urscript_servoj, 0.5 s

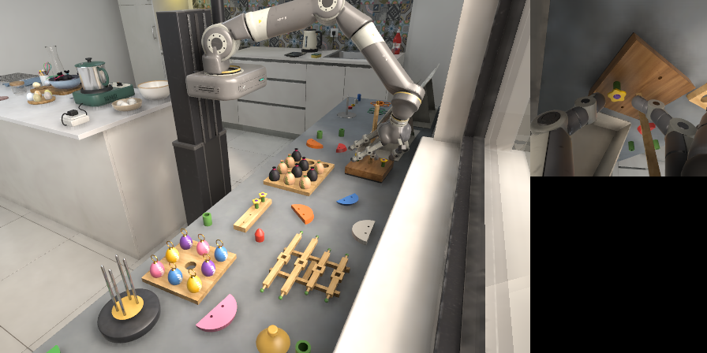R joints -22 69 -19 73 -115 -68 -28, 644 203 885, -21 31 -93, -88 -48 4, 37, tips 0 -31 176, 30 125 157, 0 30 178, -30 124 157. Torso joints 922. Base. Camera 840 -1044 1451, -45 76 -48, 87 49 -3
servoj([-0.3779, 1.2050, -0.3238, 1.2796, -2.0036, -1.1879, -0.4895])
rq_move(193)
set_thumb([0.000, -0.031, 0.176])
set_index([0.030, 0.125, 0.157])
set_middle([0.000, 0.030, 0.178])
set_ring([-0.030, 0.124, 0.157])
set_torso([0.922])
set_base([0.000, 0.000, 0.0000])

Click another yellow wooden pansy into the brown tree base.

servoj([-0.3380, 1.0950, -0.3696, 1.4108, -2.0164, -1.2146, -0.5229])
rq_move(191)
set_thumb([0.000, -0.031, 0.175])
set_base([0.000, 0.000, -0.0001])
